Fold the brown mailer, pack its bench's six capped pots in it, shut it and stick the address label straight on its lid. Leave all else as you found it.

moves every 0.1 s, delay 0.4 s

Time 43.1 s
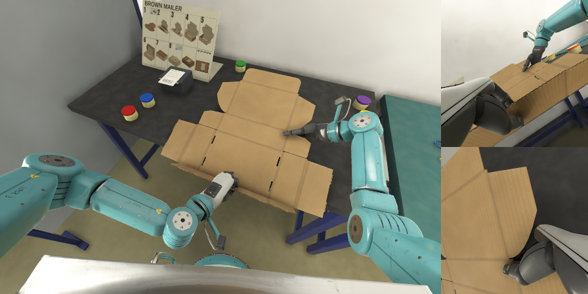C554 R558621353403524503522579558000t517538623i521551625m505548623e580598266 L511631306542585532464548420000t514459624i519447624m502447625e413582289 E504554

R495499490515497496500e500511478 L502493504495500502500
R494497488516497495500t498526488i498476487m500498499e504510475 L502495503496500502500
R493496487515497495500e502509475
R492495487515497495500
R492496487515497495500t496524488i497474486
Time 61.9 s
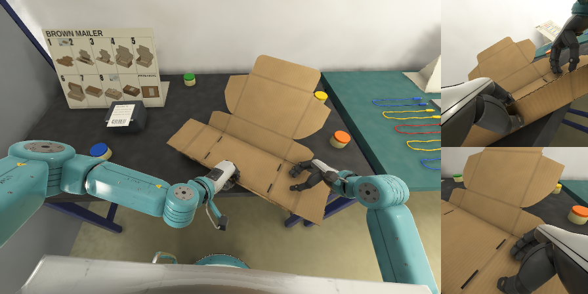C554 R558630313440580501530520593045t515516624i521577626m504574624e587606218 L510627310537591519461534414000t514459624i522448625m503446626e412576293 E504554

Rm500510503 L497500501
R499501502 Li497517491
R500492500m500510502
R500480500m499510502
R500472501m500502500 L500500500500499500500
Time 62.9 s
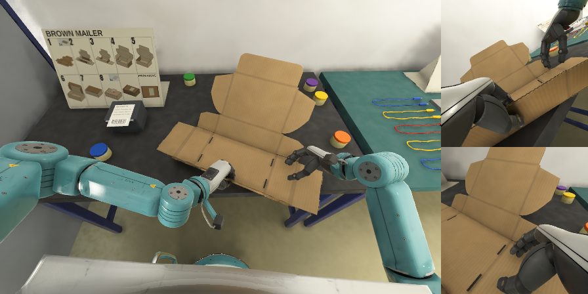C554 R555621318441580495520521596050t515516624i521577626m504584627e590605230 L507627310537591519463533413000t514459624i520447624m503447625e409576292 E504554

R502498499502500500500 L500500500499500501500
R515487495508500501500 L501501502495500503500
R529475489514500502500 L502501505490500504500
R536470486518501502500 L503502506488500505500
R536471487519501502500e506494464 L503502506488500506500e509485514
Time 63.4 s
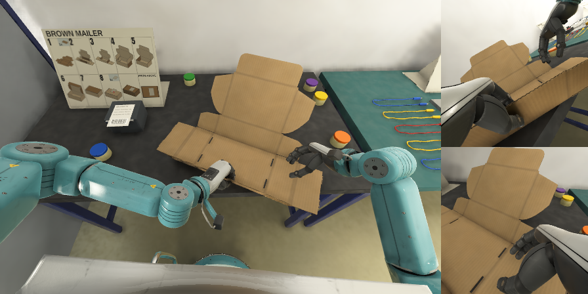C554 R555618318441580494520521596047t515516624i521577626m504578626e591605232 L507627310537591519463533413000t514459624i520447624m503447625e409576292 E504554

R535478493518501504500e500497472 L503504505488500506500e510485514
R533490503515501506500e496499483 L502504505488500505500e509487511
R525511518509502508500 L501504503492499503500t508469484i500516493m502513493e506492506
R516530531504502510500 Le504498502
R509539537501501510500 L500505501499500501500
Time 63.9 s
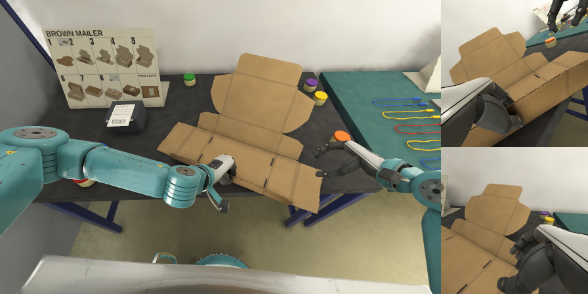C554 R571604313438577518520494598047t515516624i521577626m504578626e595602217 L508627312529596502460514409000t514459624i520448624m503447625e412570297 E504554

R508540537500501510500
R507540537500502510500
R503539536500502509500
R486533525500501506500
R470524512500501504500
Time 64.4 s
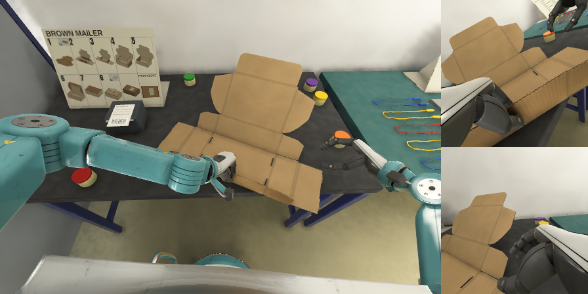C554 R580613324428564528524486596047t515516624i521577626m504578626e592604220 L508627313526596494460505408000t514460624i517448624m501447625e415566300 E504554

R475513504
hold
Lt507469484
hold
R498499500
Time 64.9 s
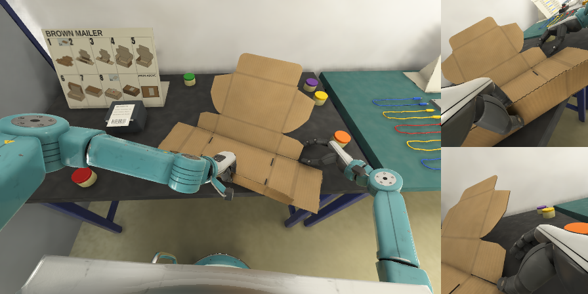C554 R574631339420553529528489596047t515516624i521577626m504578626e585607234 L508627313525597494460505409000t514459624i517448624m501447625e415566300 E504554

R487496498
R476492494500499500500
R477487483
R483485474
R480486475e488502473
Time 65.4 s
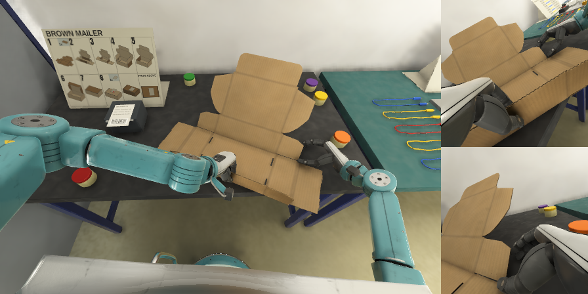C554 R572631339420553529528489595047t515516624i521577626m504578626e584608234 L508627313525597494460505409000t514460624i517448624m501447625e415566300 E504554

R472488482i500499500e484503480
R466492492e491501488 Lt506469484
R463496502500500500500e499500496
R463499510501505498500i501499500e493502501
R466501514502508496500e482504502
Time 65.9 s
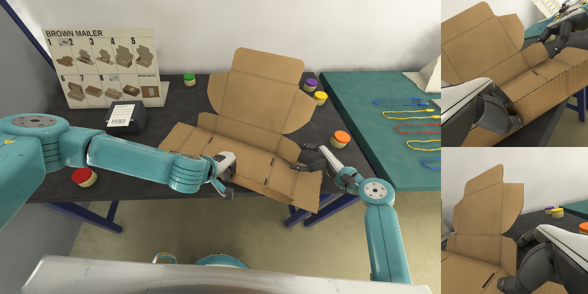C554 R560624329420553529528489595047t515516624i521578626m504578626e579609223 L508627313525597494460505408000t513460624i517448624m501447625e415566301 E504554

R479500510502506497500e484503502
R496500502e499500500
R519501489499496502500e529493492
R535501476498491504500i500501499e551485484
R534502462498493504500
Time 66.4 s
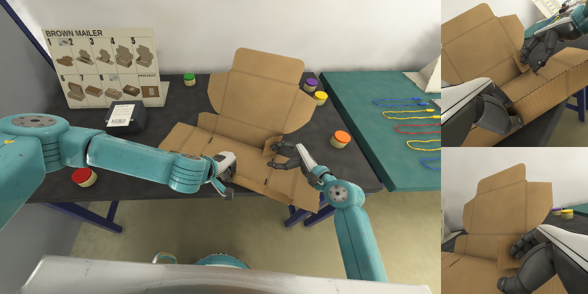C554 R542623332425555536534487593047t515516624i521577626m504578626e573610220 L509627313525597494460505409000t513460624i517448624m501447625e415566301 E504554

R524502453i500501500
R520502451
R520501453
R505501453
R485501457 Lt505469484
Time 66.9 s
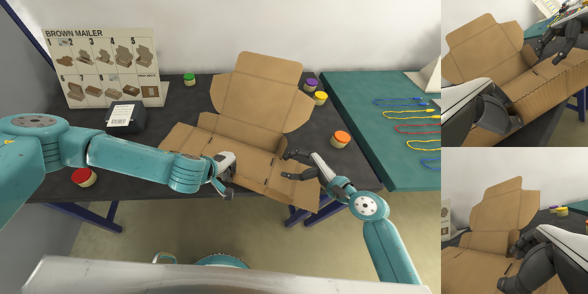C554 R553623319420553529528490595047t515516624i522578625m504578626e586605212 L508627313525597494460505408000t513460624i517448624m501447625e414566300 E504554

R468502478e477497479
R463502502e473512501
R482500520e486517518 L499505500
R504498529e502516527
R512499533e508515532
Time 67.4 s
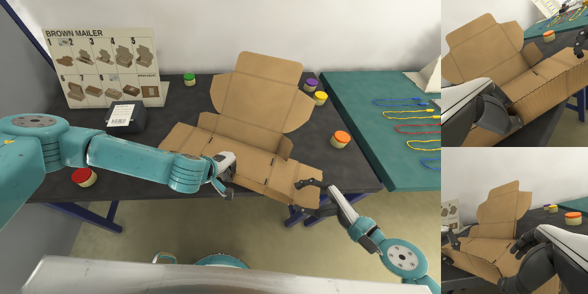C554 R554623295420553529528490595047t515516624i522578625m504578626e589593188 L509627313525597494460505408000t513460624i517448624m501447625e415566301 E504554

R508499534e505514534
R498498534e497515534
R488498533t500503500e490515533
R479499528500499500500e484513529
R473500522499498500500t500503500
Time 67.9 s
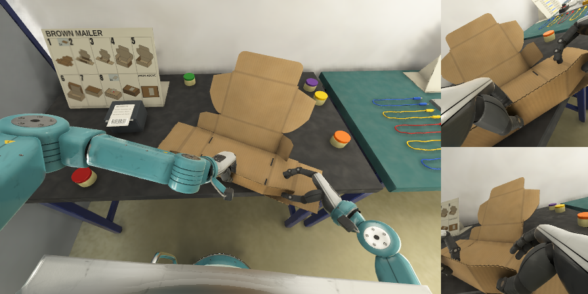C554 R550623307420553529528490596049t515514624i522578625m504578626e584601196 L508627313525597494460505408000t513459624i517448624m501447625e415566300 E504554

R470501514498495500500
R470501509498491500500
R472502504496487501500
R476502502496485501500m500501500
R486502501497490500500 Lt504469484i503517492m504512494
